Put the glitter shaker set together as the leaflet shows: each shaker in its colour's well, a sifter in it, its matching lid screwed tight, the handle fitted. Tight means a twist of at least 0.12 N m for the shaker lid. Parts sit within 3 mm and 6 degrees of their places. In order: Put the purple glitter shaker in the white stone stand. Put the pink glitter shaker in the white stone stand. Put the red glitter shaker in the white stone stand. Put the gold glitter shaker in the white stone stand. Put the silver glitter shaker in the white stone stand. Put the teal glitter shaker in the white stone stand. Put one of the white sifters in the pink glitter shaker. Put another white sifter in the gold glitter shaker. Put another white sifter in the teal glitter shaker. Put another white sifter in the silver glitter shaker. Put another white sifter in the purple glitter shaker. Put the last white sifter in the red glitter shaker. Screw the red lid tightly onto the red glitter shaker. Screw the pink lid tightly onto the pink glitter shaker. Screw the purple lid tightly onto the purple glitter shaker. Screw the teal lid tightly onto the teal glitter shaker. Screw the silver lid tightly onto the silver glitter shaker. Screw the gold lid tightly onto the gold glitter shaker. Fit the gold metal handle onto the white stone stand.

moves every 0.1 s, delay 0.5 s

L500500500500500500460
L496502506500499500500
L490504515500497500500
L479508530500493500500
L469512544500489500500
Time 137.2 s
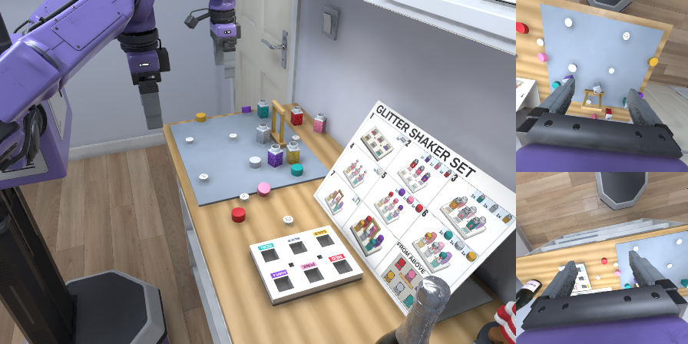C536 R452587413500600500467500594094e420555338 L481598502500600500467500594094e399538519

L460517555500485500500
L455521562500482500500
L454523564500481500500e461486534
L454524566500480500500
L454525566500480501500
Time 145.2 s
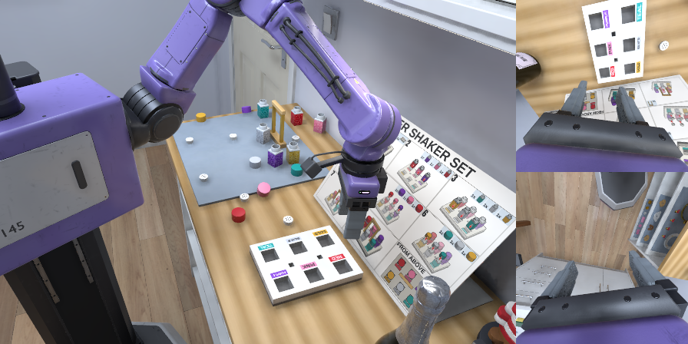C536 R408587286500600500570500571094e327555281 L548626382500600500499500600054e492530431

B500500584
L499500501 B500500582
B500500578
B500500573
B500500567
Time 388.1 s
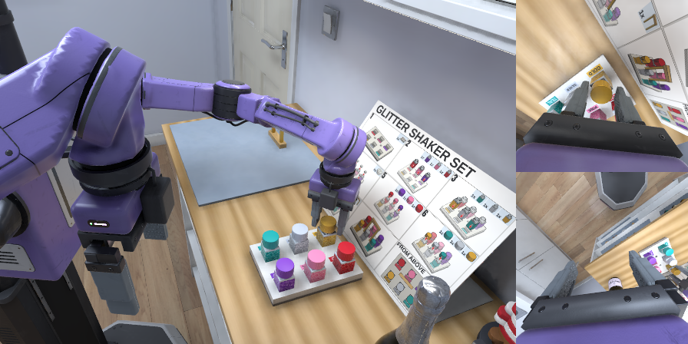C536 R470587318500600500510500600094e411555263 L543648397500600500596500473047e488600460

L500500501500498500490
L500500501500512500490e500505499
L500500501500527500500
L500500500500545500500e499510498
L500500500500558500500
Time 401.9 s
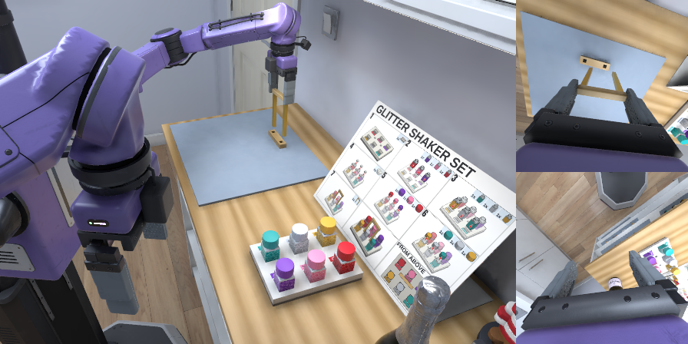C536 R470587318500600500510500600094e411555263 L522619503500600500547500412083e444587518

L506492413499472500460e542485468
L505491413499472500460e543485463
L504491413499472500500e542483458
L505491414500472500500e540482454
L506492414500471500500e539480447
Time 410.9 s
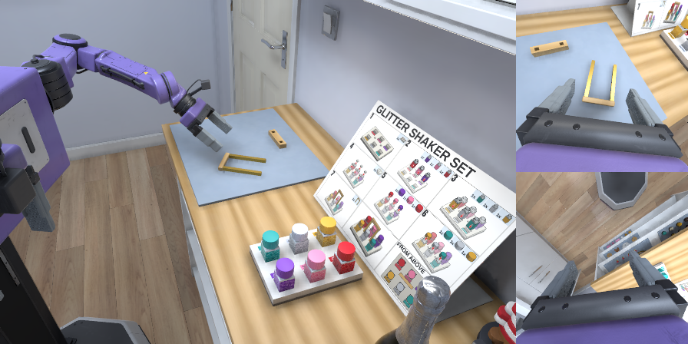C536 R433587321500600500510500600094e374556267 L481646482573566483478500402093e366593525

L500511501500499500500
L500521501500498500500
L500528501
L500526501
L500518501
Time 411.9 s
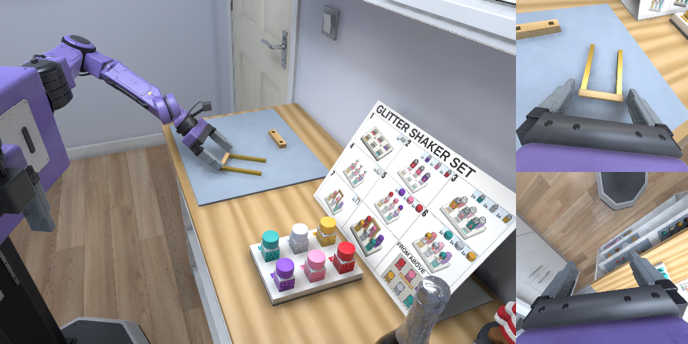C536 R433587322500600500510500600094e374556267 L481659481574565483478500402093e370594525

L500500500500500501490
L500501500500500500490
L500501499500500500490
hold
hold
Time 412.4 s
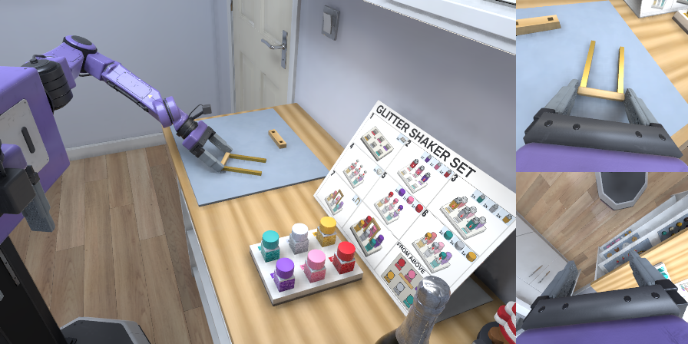C536 R433587321500600500510500600094e374555267 L481660481574566484479500402083e370595525

hold
L500500500
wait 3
L500488501500498501500
L500474501500496503500
L500453502501489508500
L499437502501483512500
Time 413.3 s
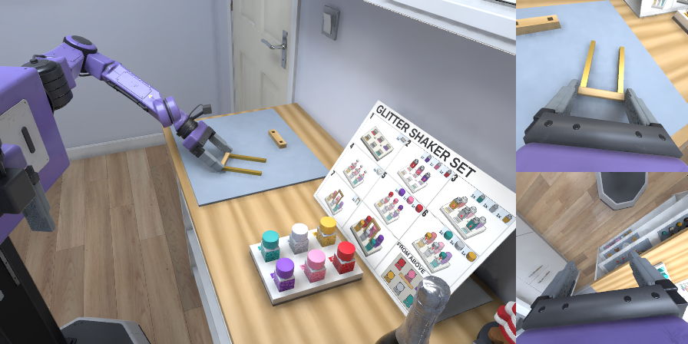C536 R433587321500600500510500600094e374556267 L481660481574565484478500402083e370595525

L497426502501477517500
L496423502501475519500
L498427499500475519500
L502434493499475518500
L510447478497476518500
L518460463496475518500
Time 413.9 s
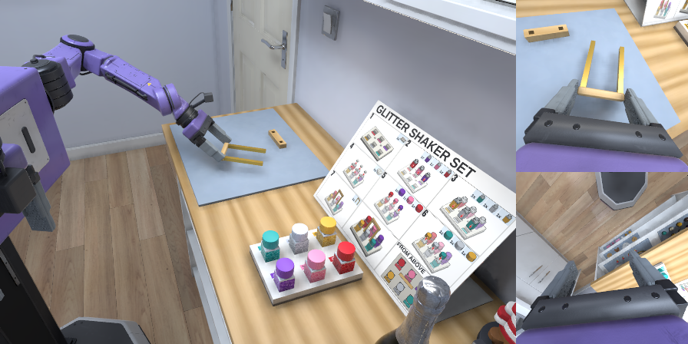C536 R433587322500600500510500600094e374555267 L481646482569572493491499400083e371593526

L526473445494473519500e601473468
L532481433492469520500e602469453
L535487426489467521500e594469442
L536488424486466520500
L535487422484465519500
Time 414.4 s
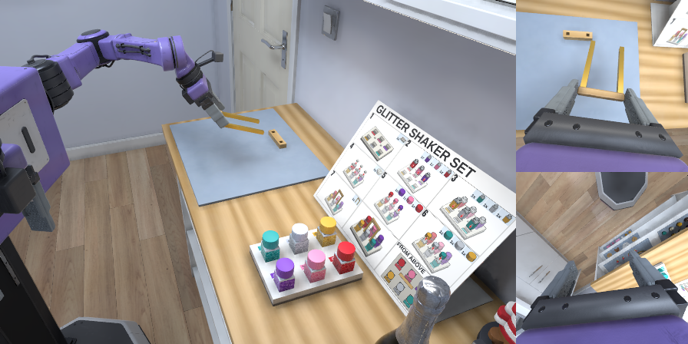C536 R433587322500600500510500600094e374555267 L481620479547587511525499403083e395587525

L535487420482465517500
L537488419480465515500e546484430
L539490420478465513500e538494433
L542490421477465511500e531501434
L544489421476465509500e526502432
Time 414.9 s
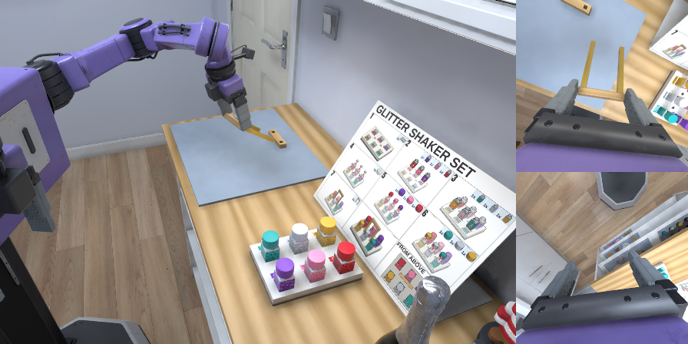C536 R434587321500600500510500600094e374556267 L493614453514598512563500422083e431575503

L544487421476465506500e520506435
L543487421476466504500
L541491425478469501500
L538498433480473500500
L531514448482476498500
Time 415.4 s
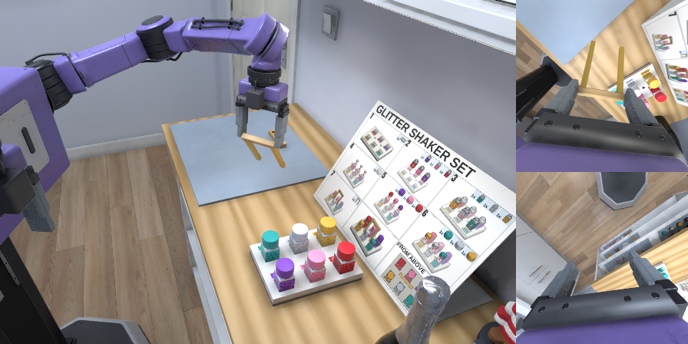C536 R434587321500600500510500600094e374556267 L508609421493599486592501460083e447571475

L524530463484478497500
L517546480485479497500
L510553492485480496500
L505550498488484496500e499525544
L502540500491488497500e498522533
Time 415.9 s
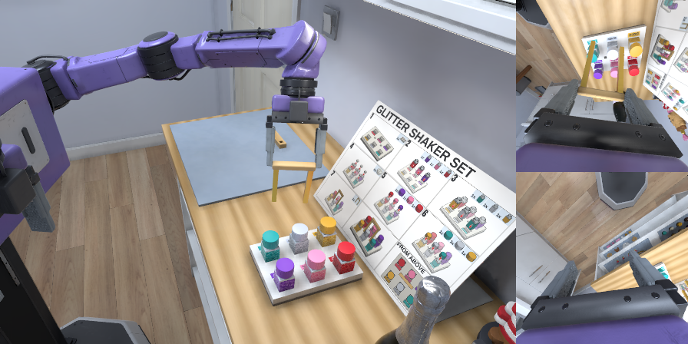C536 R433587321500600500510500600094e374556267 L524606391499590456600501501083e451574451

L501524500494493498500
L501512500
hold
hold
hold
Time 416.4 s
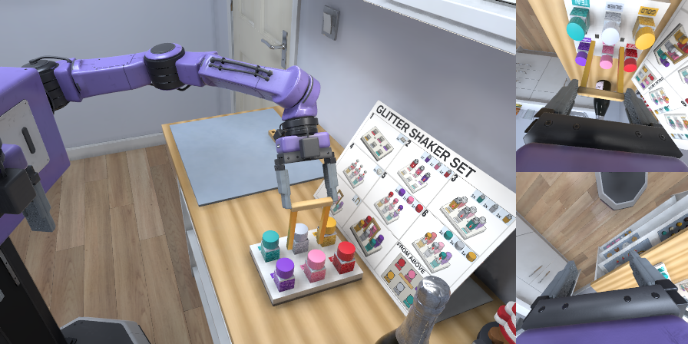C536 R434587322500600500510500600094e374556267 L529623383516580442596501528083e452583464

hold
L500501501
L501503502501500500500
L501504501
L501504501
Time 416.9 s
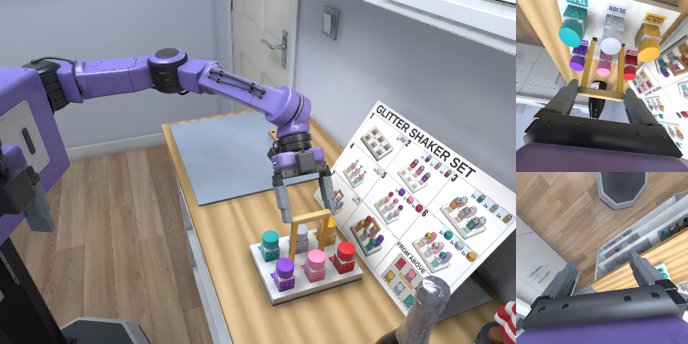C536 R433587321500600500510500600094e374556267 L529628383520577439595501532083e451585466

L500504500
L500505500
L499505500
L499505500
hold
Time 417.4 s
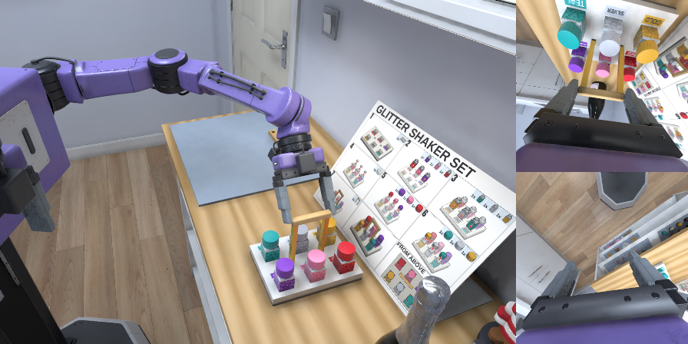C536 R433587321500600500510500600094e374556267 L529629383520578440595501532083e451585466

hold
hold
hold
L500503500
L500506500
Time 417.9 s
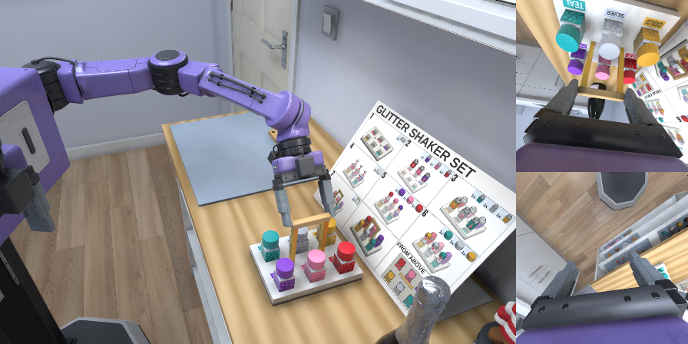C536 R433587321500600500510500600094e374556267 L529631383520577440595500532083e451586466

L500508500
L500508500
L500506501
L500504501
L500503502
hold
L501503501
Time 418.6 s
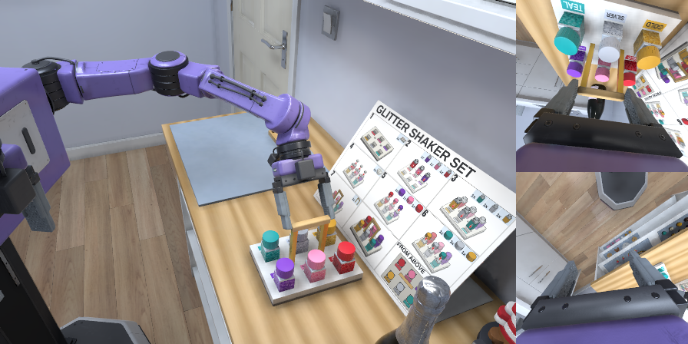C536 R433587321500600500510500600094e374556267 L529633383520578440595500532083e452587466

hold
hold
hold
L501503501501500500514
hold
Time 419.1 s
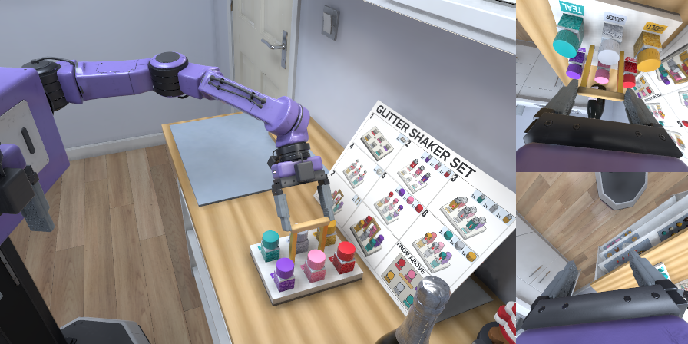C536 R433587321500600500510500600094e374556267 L529633383520577439595500532083e451587466

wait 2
L499494499
L500483499
L500475502502500501500
L498470507507500502500
L492473515513500504500
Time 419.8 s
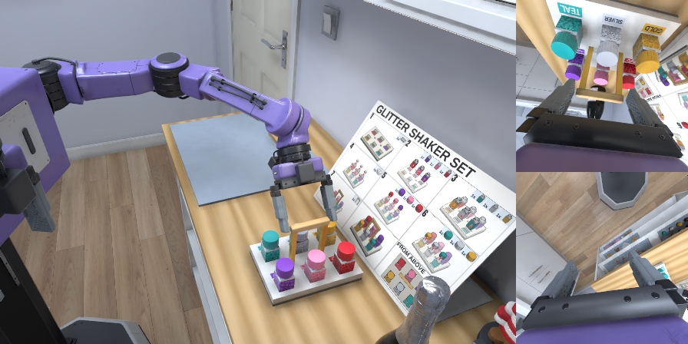C536 R434587321500600500510500600094e374556267 L530634384520577440595500532094e451587466

L486477524520500507500
L483483531524500508500
L482488533525500509500e498478489
L484491531523500508500
L487493527518500506500
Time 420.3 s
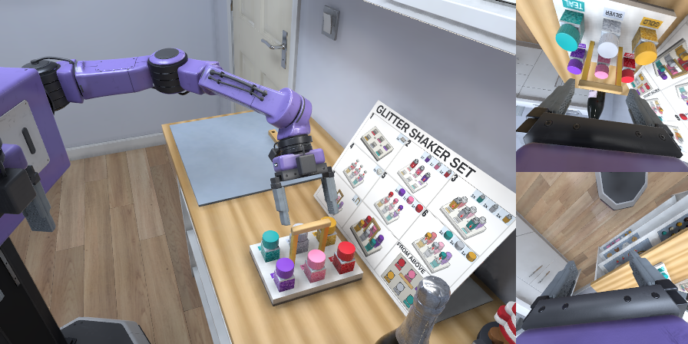C536 R434587321500600500510500600094e374556267 L529627385519580443595500532094e451582465

L491495520512500504500
L494497512
hold
hold
hold
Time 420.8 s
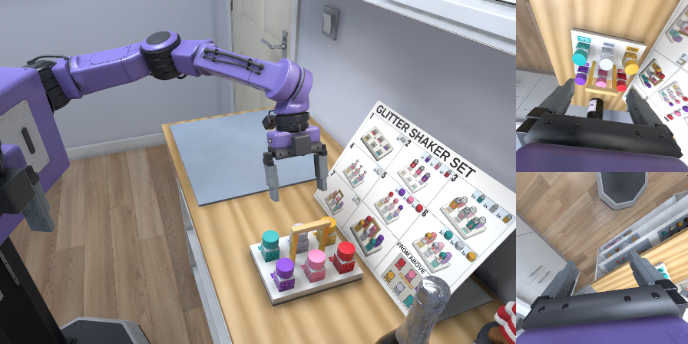C536 R433587321500600500510500600094e374556267 L523621396510595469595500532094e450573462

L500500500501500500500
hold
hold
hold
L500500500
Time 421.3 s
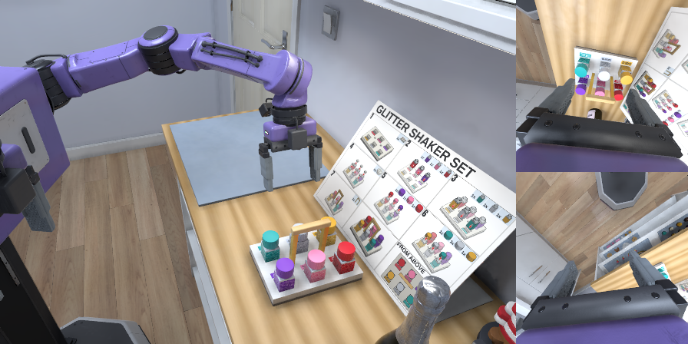C536 R433587321500600500510500600094e374556267 L521620400508597476595500532094e450571462

hold
hold
hold
hold
hold
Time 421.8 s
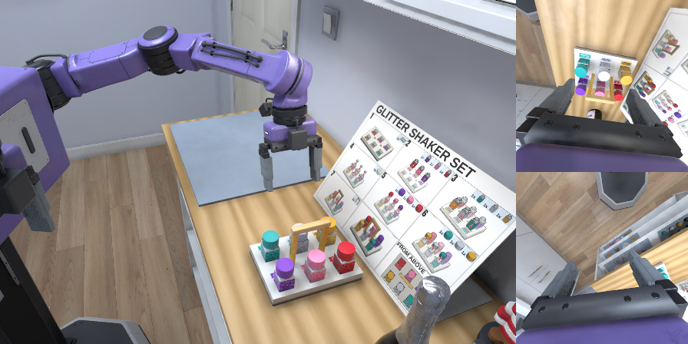C536 R433587321500600500510500600094e374556267 L521620400508597477595500532094e450571462

hold
hold
hold
hold
hold
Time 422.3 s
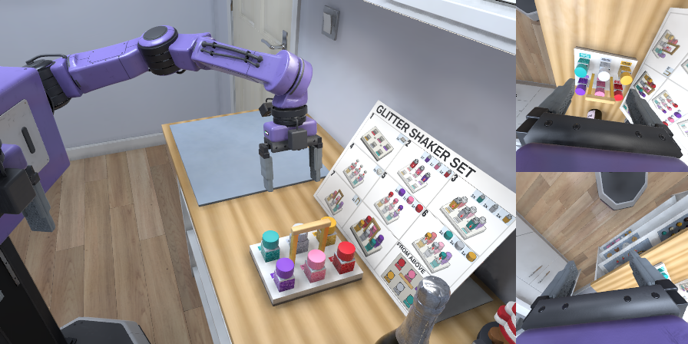C536 R433587321500600500510500600094e374556267 L522620400508597477595500532094e450571462

done
